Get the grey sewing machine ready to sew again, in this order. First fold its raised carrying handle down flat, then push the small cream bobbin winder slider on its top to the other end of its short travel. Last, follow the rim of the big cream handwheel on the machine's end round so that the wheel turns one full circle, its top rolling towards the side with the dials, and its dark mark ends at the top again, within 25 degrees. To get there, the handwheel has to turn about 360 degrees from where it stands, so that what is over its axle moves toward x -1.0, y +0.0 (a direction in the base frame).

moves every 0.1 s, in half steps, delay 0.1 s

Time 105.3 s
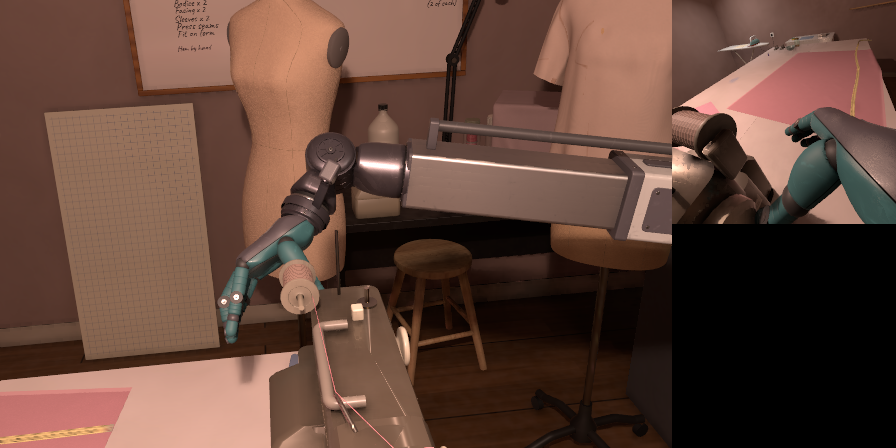C523 R480601417519570431402508481093t512493622i521603619m504605623r487605619l472602598e522570457

R504480489
R510480490t522504500
R515482490t523503500
R520486489t523502500
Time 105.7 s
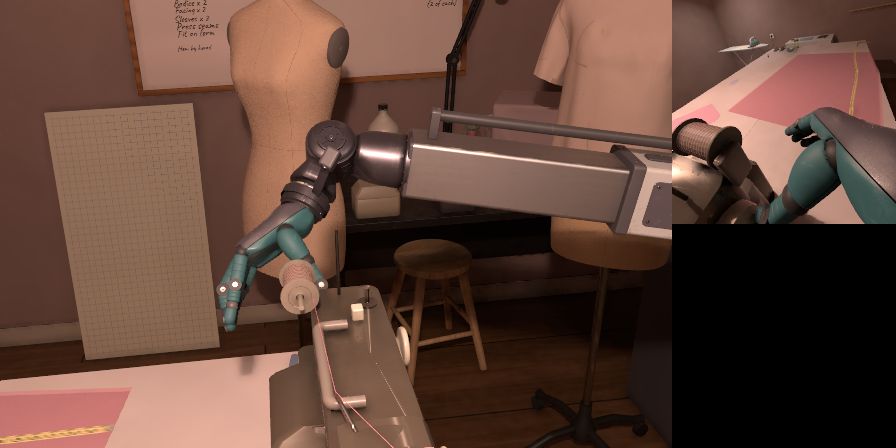C523 R481596417519570431402508481093t513495622i521603619m504605623r487605619l472602598e523565457

R522490490t523500500
R524494488t523498499
R526500487t522497499
R524506486t522498499
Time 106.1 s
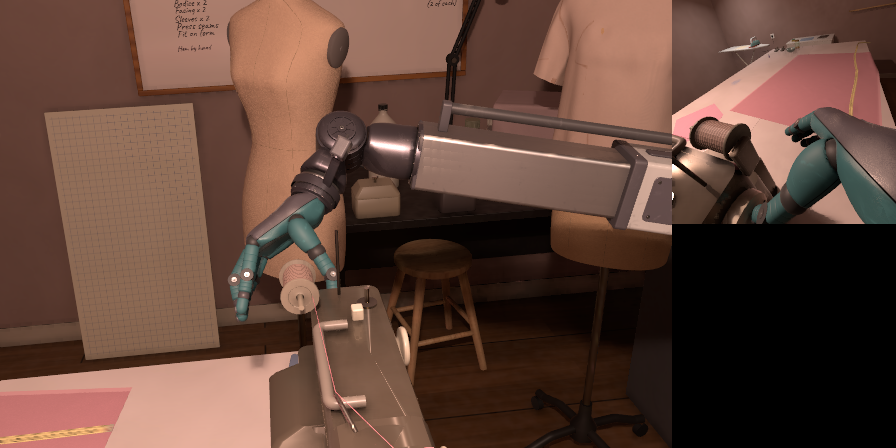C523 R485595418519570431402508481093t515491622i521603619m504605623r487605619l472602598e527564458

R521510488
R520512489
R518516491t521504500
R515518490
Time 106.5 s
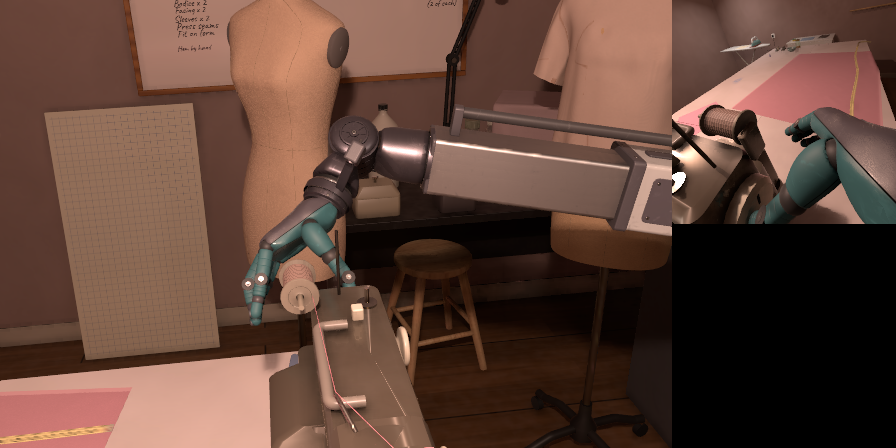C523 R489597418519569431402508481093t516488622i521603619m504605623r487605619l472602598e530566458

R510514487t520505500
Rt519505500
R504502486t519506500
Rt518506500
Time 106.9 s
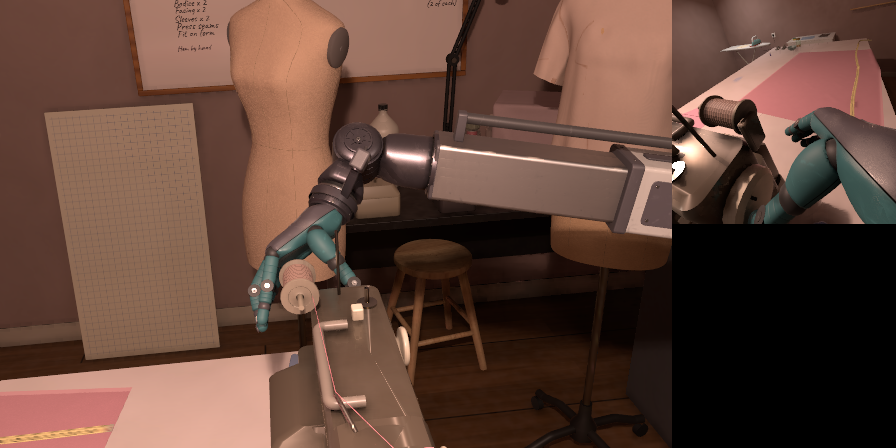C523 R490599418520569431402508481093t517488622i521603619m504605623r487605619l472602598e531568458

R503504488t518506500
R502512496t517506500
R501518507t517507500
R497518525t514507501
R495512542t508506501
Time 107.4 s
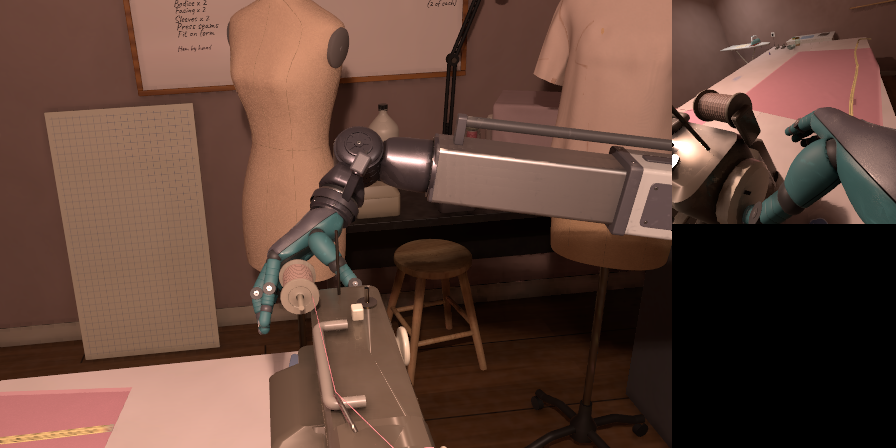C523 R490601421519569430402509481093t530492622i521603619m504605623r487605619l472602598e532570461

R496488552t497502501
R498460555t487497500
R498444552t485496500
R496438552t489496499
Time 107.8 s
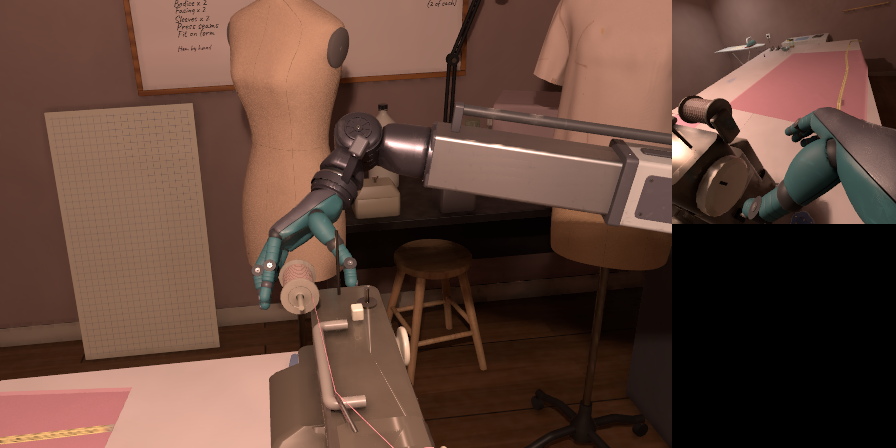C523 R489594433518569430402508484093t521492623i521603619m504605623r487605619l472602598e532564471

R494448541
R494460531
R497478515
R498492504
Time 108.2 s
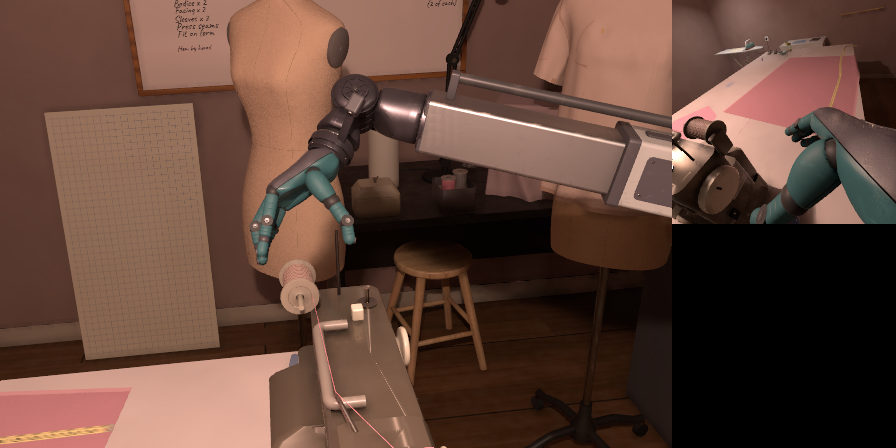C523 R488586439518569430402508484093t516490622i521603619m504605623r487605619l472602598e531557476

hold
hold
hold
hold
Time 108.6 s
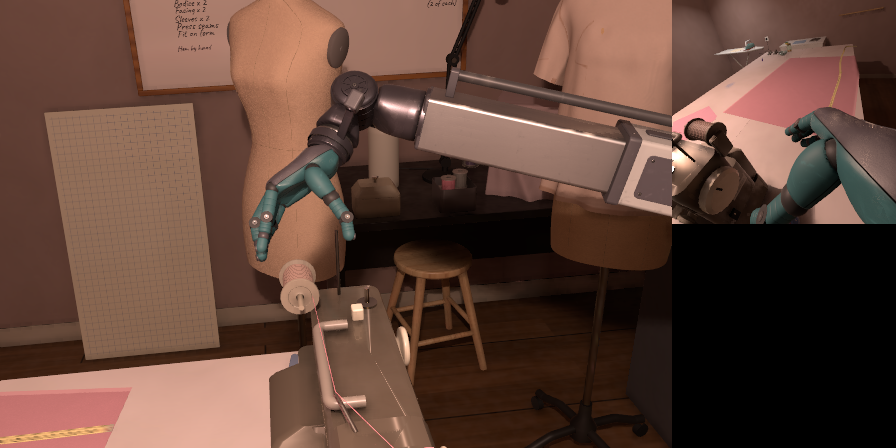C523 R488585440518569430402509483093t515490622i521603619m504605623r487605619l472602598e530556477

R498500501
hold
hold
hold
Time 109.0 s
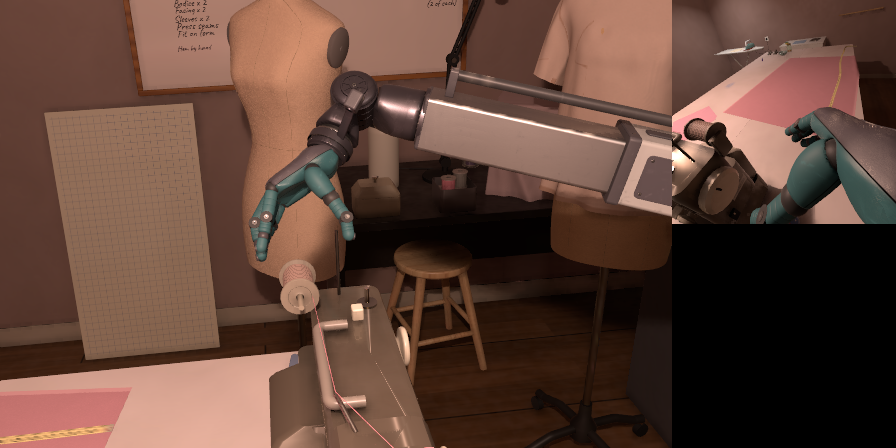C523 R488585440518569430402509483093t515490622i521603619m504605623r487605619l472602598e530556477

hold
hold
hold
hold
hold
hold
R500500500
done
